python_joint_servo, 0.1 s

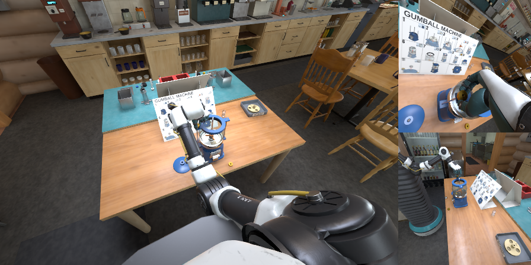R joints 29 -6 87 -28 -86 36, 562 -256 288, 1 2 -100, 76 -65 -1, 18, tips 15 30 124, 24 64 125, 6 62 125, -10 41 58, -22 41 53. Torso joints 459. Base. Head -25 48. Camera 63 -35 839, 61 -28 -74, -42 -91 0
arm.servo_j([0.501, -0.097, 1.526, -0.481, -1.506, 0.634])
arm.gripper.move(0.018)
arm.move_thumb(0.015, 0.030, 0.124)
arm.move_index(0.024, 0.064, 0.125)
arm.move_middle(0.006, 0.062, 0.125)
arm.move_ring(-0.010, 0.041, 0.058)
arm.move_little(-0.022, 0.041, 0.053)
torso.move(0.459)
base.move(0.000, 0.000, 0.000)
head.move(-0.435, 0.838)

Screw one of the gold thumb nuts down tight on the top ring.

arm.servo_j([0.632, -0.157, 1.252, -0.750, -1.669, 1.171])
arm.gripper.move(0.003)
arm.move_thumb(0.017, 0.049, 0.117)
arm.move_index(0.022, 0.055, 0.123)
arm.move_middle(0.006, 0.055, 0.121)
arm.move_ring(-0.010, 0.041, 0.057)
arm.move_little(-0.021, 0.042, 0.051)
head.move(-0.432, 0.839)
